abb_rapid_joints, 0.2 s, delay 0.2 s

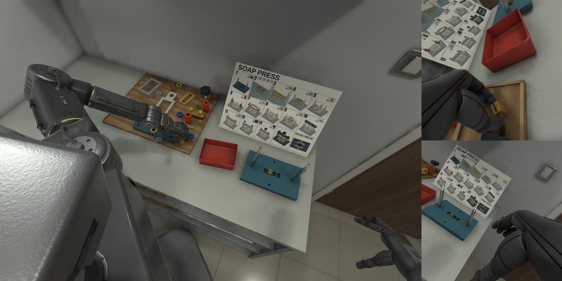R joints 62 54 -48 98 95 -68 -5, 542 -187 251, -10 26 -96, 72 68 12, 81, tips 13 -10 103, 18 89 104, 3 90 105, -11 90 102, -24 88 86. L joints 88 107 -129 123 48 -21 25, 324 405 29, 0 0 -100, -97 23 0, 10, tips 12 -23 104, 13 -55 105, 6 -36 62, -8 -33 56, -18 -33 50. Torso joints 790. Base. Camera 187 -57 753, 29 47 -83, 88 -47 4
T_ROB_R: MoveAbsJ [62.0,54.0,-48.3,97.7,94.8,-67.8,-4.6], vmax, fine, tool0;
T_ROB_R: g_MoveTo 80.6;
T_ROB_R: Set_thumb [12.6,-10.3,103.3];
T_ROB_R: Set_index [17.7,89.0,104.3];
T_ROB_R: Set_middle [3.3,89.5,105.3];
T_ROB_R: Set_ring [-10.5,89.9,102.2];
T_ROB_R: Set_little [-23.6,87.9,85.7];
T_ROB_L: MoveAbsJ [88.3,106.9,-128.6,123.4,48.0,-21.1,24.9], vmax, fine, tool0;
T_ROB_L: g_MoveTo 10.1;
T_ROB_L: Set_thumb [12.5,-22.7,104.4];
T_ROB_L: Set_index [12.9,-54.8,105.5];
T_ROB_L: Set_middle [5.5,-36.2,62.2];
T_ROB_L: Set_ring [-8.4,-33.5,55.7];
T_ROB_L: Set_little [-18.3,-33.4,49.7];
Set_torso [790.4];
Set_base [0.0,0.0,0.0];

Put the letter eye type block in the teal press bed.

T_ROB_R: Set_thumb [12.5,-10.3,103.3];
T_ROB_L: MoveAbsJ [88.0,106.8,-128.4,123.4,47.6,-21.1,25.4], vmax, fine, tool0;
T_ROB_L: g_MoveTo 0.0;
T_ROB_L: Set_thumb [12.9,-28.7,103.1];
T_ROB_L: Set_index [13.3,-47.2,103.8];
T_ROB_L: Set_middle [5.5,-36.5,61.5];
T_ROB_L: Set_little [-18.0,-33.4,48.9];
Set_base [0.0,0.1,0.0];
